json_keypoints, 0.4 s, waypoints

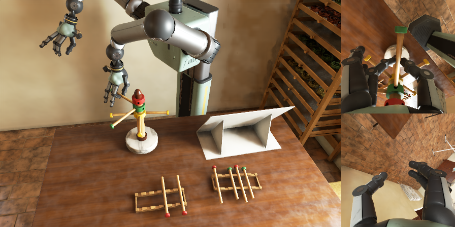R 537 -296 403, 50 0 -87, 82 31 47, 48, tips 0 -34 145, 23 32 146, 0 31 147, -23 102 129. L 404 18 261, 0 0 -100, -98 -19 0, 6, tips 0 13 145, 23 -79 145, 0 -11 146, -23 -81 144. Base. Camera 832 913 1036, -47 -56 -68, -78 63 2
{"right": {"points": [477.8, -296.2, 506.9, 509.4, -306.5, 386.7, 565.1, -285.2, 418.5], "thumb": [0.0, -33.8, 144.5], "index": [23.0, 31.9, 146.4], "middle": [0.0, 31.4, 146.9], "ring": [-23.0, 102.2, 129.1]}, "left": {"points": [403.7, 17.8, 381.3, 390.9, 15.7, 261.3, 416.9, 20.8, 261.3], "thumb": [0.0, 12.9, 144.6], "index": [23.0, -78.6, 144.9], "middle": [0.0, -11.3, 146.0], "ring": [-23.0, -81.1, 144.3]}, "base": [0.0, 0.0, 0.000]}

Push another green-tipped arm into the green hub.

{"right": {"points": [477.7, -295.6, 507.0, 509.3, -306.0, 386.8, 565.1, -284.7, 418.7], "thumb": [0.0, -33.6, 144.5], "index": [23.0, 31.7, 147.1], "middle": [0.0, 31.8, 147.0], "ring": [-23.0, 102.3, 129.0]}, "left": {"points": [402.1, 25.7, 381.8, 392.5, 24.2, 261.8, 412.1, 28.1, 261.8], "thumb": [0.0, 3.0, 140.4], "index": [23.0, -78.3, 145.1], "middle": [0.0, 4.5, 139.1]}, "base": [0.1, 0.0, 0.000]}
